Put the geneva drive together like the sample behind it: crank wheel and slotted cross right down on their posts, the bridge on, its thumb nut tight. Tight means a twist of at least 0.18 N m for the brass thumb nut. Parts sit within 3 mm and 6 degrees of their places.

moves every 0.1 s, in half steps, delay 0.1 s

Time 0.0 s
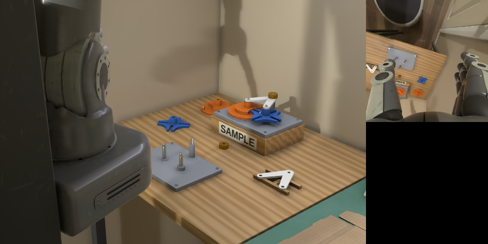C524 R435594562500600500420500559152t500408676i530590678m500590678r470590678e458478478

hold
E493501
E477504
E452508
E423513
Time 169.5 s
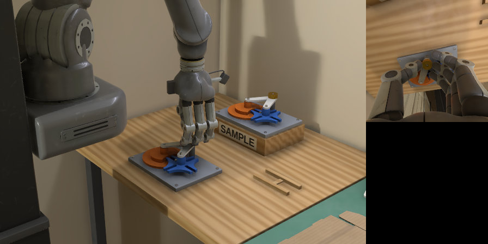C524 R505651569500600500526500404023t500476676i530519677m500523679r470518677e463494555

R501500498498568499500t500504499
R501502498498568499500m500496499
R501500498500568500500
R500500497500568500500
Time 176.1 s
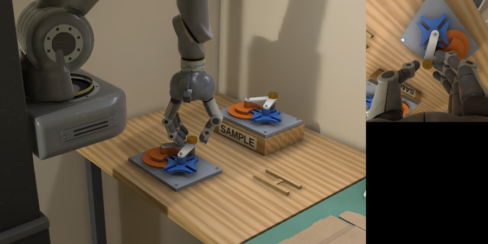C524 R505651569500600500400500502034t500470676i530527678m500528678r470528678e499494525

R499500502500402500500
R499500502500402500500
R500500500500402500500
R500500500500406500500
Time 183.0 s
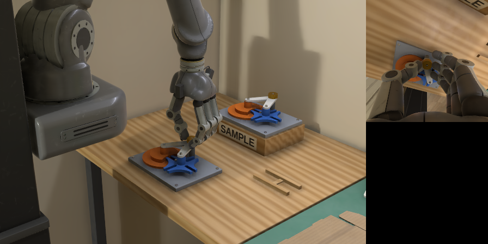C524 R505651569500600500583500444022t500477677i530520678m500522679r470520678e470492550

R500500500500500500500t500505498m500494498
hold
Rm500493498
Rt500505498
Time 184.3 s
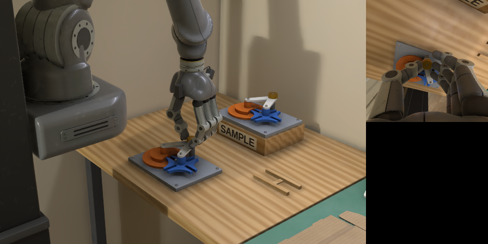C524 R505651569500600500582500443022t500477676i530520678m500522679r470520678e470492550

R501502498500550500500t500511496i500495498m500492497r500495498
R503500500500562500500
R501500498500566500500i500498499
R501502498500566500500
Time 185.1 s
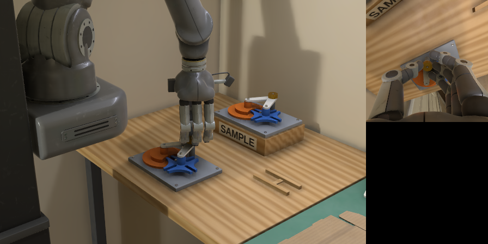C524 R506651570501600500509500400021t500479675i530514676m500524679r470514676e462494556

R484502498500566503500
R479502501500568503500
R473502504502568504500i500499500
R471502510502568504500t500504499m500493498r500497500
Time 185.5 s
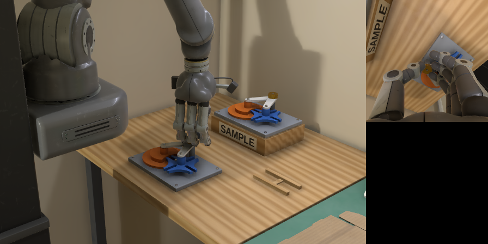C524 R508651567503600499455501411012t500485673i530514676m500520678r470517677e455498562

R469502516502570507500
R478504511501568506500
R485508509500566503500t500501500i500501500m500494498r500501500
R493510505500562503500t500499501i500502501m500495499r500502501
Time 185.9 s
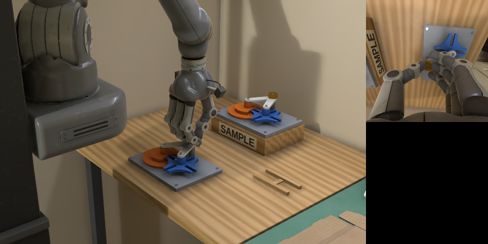C524 R505650569501600500416501445014t500484673i530513676m500522679r470514677e447501566

R495510503500550503500
R496510505499534502500
R496510505499516502500
hold
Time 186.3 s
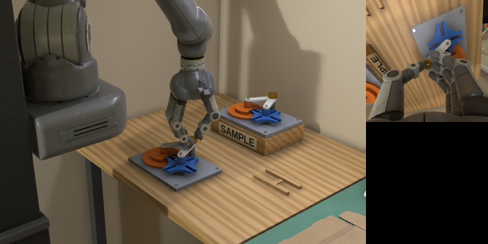C524 R505650569501600500403501476015t500483674i530515677m500522679r470516678e444503568

R498510503
R496510505
hold
hold
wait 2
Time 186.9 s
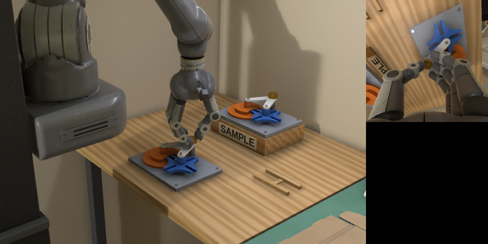C524 R505650569501600500403500477015t500483674i530515677m500522679r470516678e444503568

hold
Ri500501500
Rt500497501i500504500m500497498r500503500
Rt500491502i500509501m500502499r500508501
Rt500487502i500511501m500505499r500511500
Rt500488502m500505500r500509500
Rt500491501i500505500m500504500
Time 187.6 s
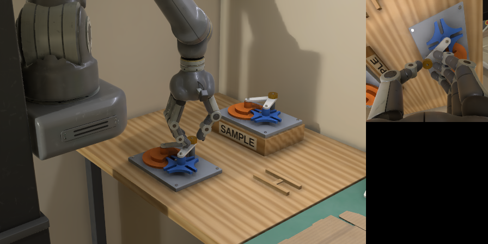C524 R504651570500600500403500476029t500473675i530525678m500526678r470525678e444504569

Rt500496500
Rt500499500i500502500m500501500
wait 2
R498498499
R500496500500496500500
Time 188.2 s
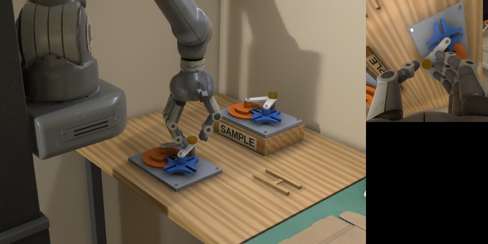C524 R504651569500600500403500476034t500470676i530527678m500528678r470527678e444504569

R500498500501478498500
R501500498500456500500
R501500498500430500500
R500500500502410501500
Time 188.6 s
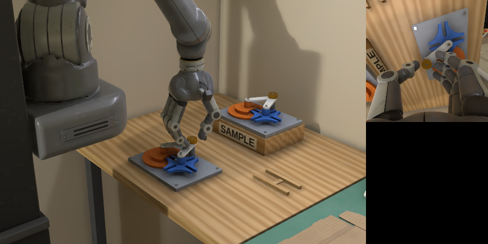C524 R504651569500600500409500459034t500470676i530528678m500528678r470527678e446502567

R500500500500404500500
R500498500500402500500
R500498500500402500500
R502500501500402500500
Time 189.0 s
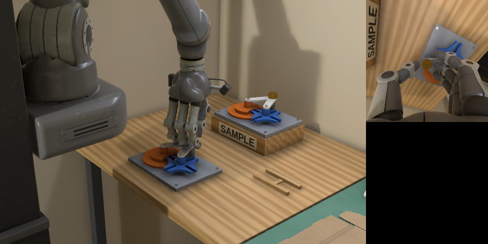C524 R504651569500600500468500405034t500470676i530528678m500528678r470527678e457496559

R500500500500402500500
R500500500500402500500
R500500500499402502500
R502498501500402503500
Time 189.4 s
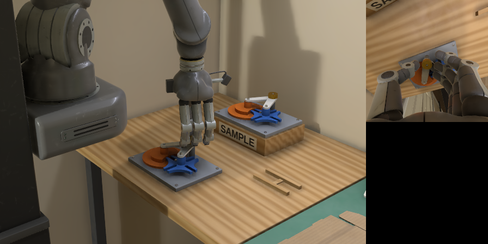C524 R505651569501600500543499410034t500470676i530528678m500528678r470527678e464493554

R500498500502402501500
R498500499500402500500
R498500499500402500500
R502500501500402500500
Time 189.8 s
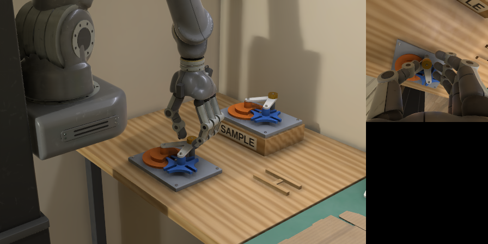C524 R505651569500600500594500466034t500470676i530528678m500528678r470527678e471491548

R500500500500402500500
R500500500500404500500
R498500499499404502500
R500500500499402502500
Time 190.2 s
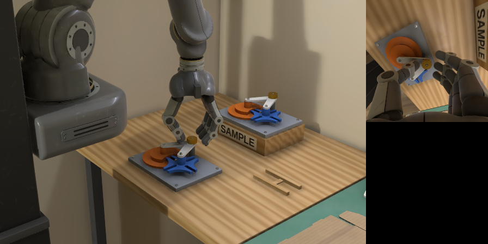C524 R505651570501600500591499541034t500470676i530528678m500528678r470527678e477491543

R501500498502402501500
R500498497502402501500
R500498500500402500500
R500500500500402500500
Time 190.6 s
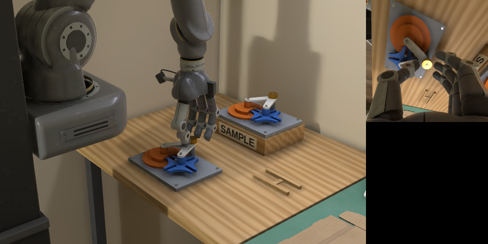C524 R504651569500600500545500589034t500470676i530528678m500528678r470527678e482490539

R500502500500404500500
R501500498500404500500
R500500500500402500500
R500500500500402500500
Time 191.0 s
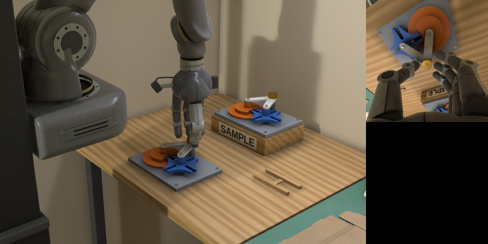C524 R504651569500600500462500592034t500470676i530528678m500528678r470527678e489491533

R500500500500402500500
R501500498500402500500
R500500500500402500500
R500502500500402500500
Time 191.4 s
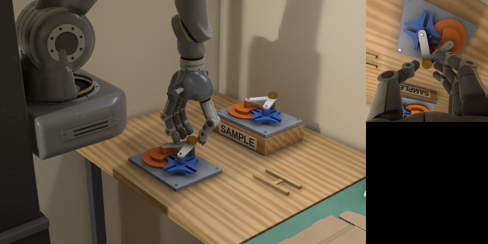C524 R504651569500600500408500539034t500470676i530528678m500528678r470527678e495493527

R500502500500402500500
R500500500500402500500
R502498501500402500500
R500500500500402500500
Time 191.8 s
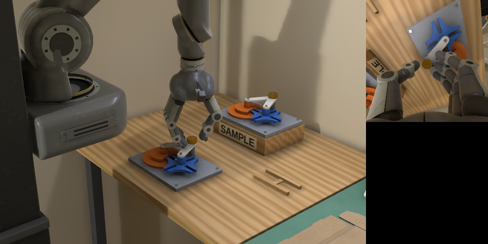C524 R504651569500600500404500473034t500470676i530528678m500528678r470527678e500494523

R500502500500402500500
R498502499500406500500
R500500500500424500500
R500500500500446500500
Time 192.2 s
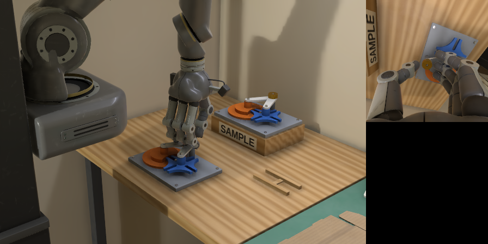C524 R504651569500600500455500411034t500470676i530528678m500528678r470527678e506498518

R500502500500472500500
R500504500500492500500
hold
hold
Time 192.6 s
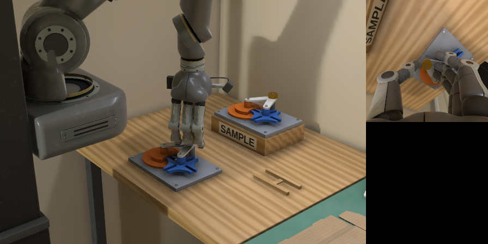C524 R505651569500600500473500404034t500470676i530528678m500528678r470527678e507499517

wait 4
Rr500500501
Rm500500501
R503502500497500500500
R503502502490500503500
R502502504488500503500r500501500
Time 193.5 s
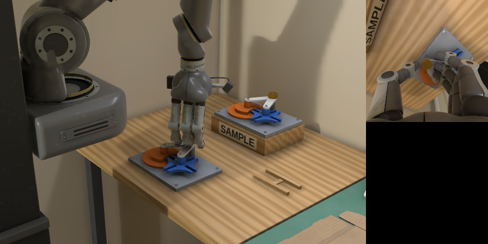C524 R505651569499600498472498404034t500470676i530528678m500527678r470527678e508500518

R500502503493500502500
Rm500500499
hold
hold
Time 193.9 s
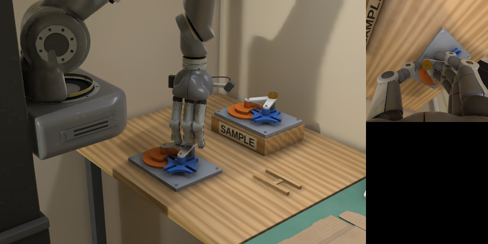C524 R505652569498600493472493404034t500470676i530528678m500527678r470528678e509501519

Rt500503500i500497500m500497500r500496500
Rt500511500i500489500m500489500r500489500
Rt500504499i500498500m500499500r500497499
Rt500511496i500495498m500495498r500494498
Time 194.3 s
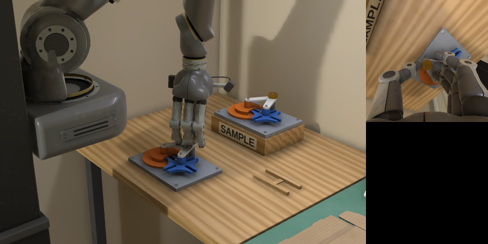C524 R505652569498600493472493404025t500475676i530522678m500523678r470522678e509501519

Rt500515494i500494497m500492497r500494497
Rt500516493i500492497m500490496r500492497
Rt500515494i500493498m500488497r500493498
Rt500514495m500487496r500495499
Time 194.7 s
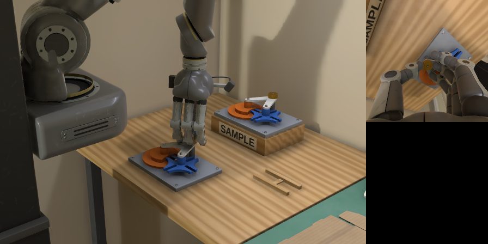C524 R505652570498600493472493404021t500479674i530515675m500524678r470514675e509501519

Ri500497500
Rt500514495m500486496
Ri500498500m500485496r500499500
Rt500515495r500499500
hold
Ri500499500m500484495r500499500
Rt500515494m500483495r500498500
Ri500498500
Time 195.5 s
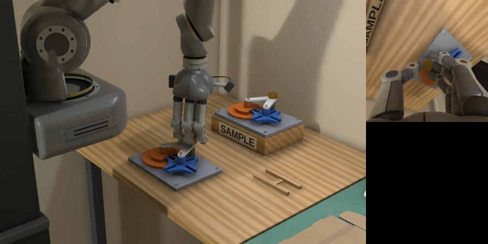C524 R505652570498600493472493404021t500480675i530510675m500524678r470509675e509501519

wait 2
R498500496500502500500
R497500498500506500500
R497500498500510500500
R498500496500512500500
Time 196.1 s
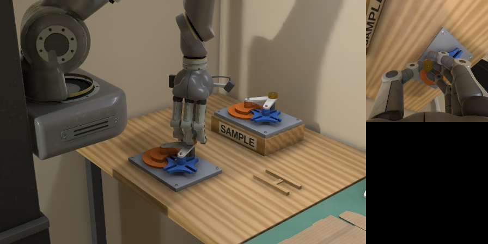C524 R505652570498600494469493405021t500480675i530510675m500524678r470509675e509501519

R498500496500510500500
R497500498500508500500
hold
hold
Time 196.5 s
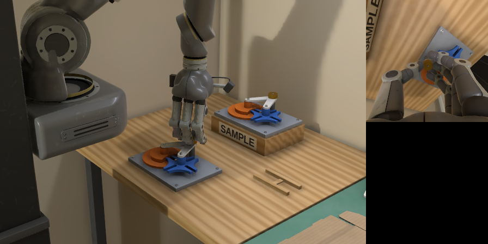C524 R505652570498600494463494407021t500480675i530510675m500524678r470509675e508501519

R497500498499502502500
hold
hold
hold
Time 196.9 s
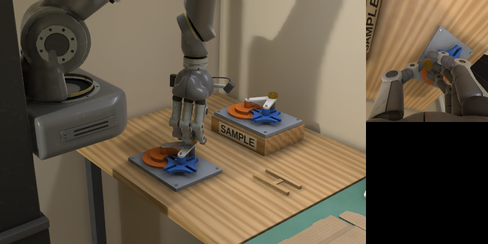C524 R505652570497600493462493408021t500480675i530510675m500524678r470509675e508501519

hold
R497500498500504500500m500482494
R495500496500508500500
R495500496500514500500
R498500496500518500500
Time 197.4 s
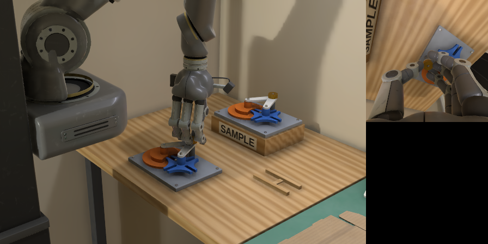C524 R505652570497600494457493410021t500480675i530510675m500524678r470509675e508501519

R497500498500518500500
R495500496500518500500
R495500496500514500500
R497500498500510500500
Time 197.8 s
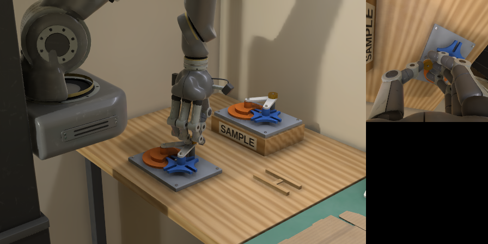C524 R505652570497600494446493416021t500480675i530510675m500524678r470509675e507500520

hold
hold
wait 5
R495500496499506502500
R497498498499512502500
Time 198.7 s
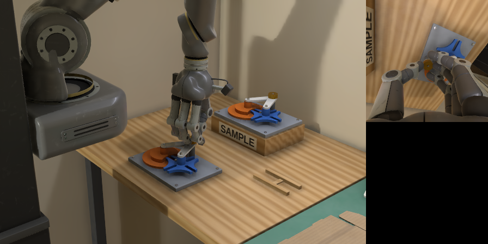C524 R505652570497600494444493417021t500480675i530510675m500524678r470509675e507500520

R497500498502518501500
R497500498502522501500
R497500498500522500500
R496500499500522500500
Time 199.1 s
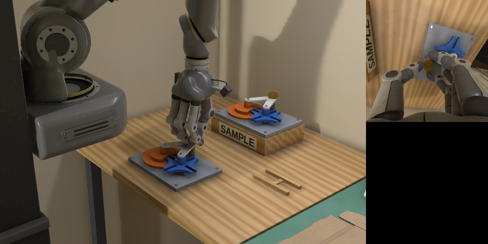C524 R505652570495600495433493426021t500480675i530510675m500524678r470509675e507500520

R496500499500524500500
R496500499500522500500
R496500499500518500500
R496500499500514500500
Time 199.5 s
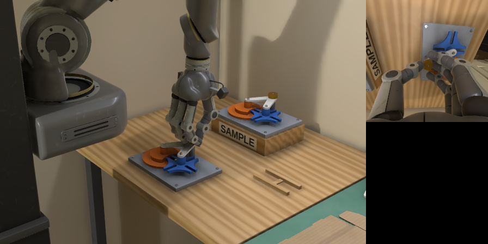C524 R505652570495600496422493438021t500480675i530510675m500524678r470509675e506499520

hold
Rt500515495m500481494
hold
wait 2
Rt500514495
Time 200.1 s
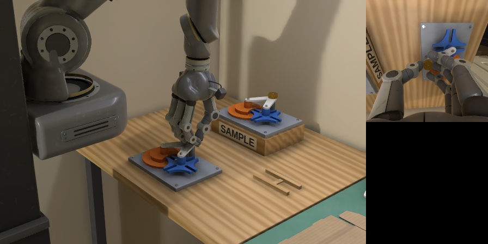C524 R505652569495600496419494442021t500480676i530510675m500524678r470509675e506499520

Rt500513496i500501501m500482494
Rt500512496r500501501
hold
R496500499499504502500t500511496i500501500m500483495
R496500499499512502500t500510496m500484495r500501500
R496500499500520500500i500501500
R496500499500530500500t500509497
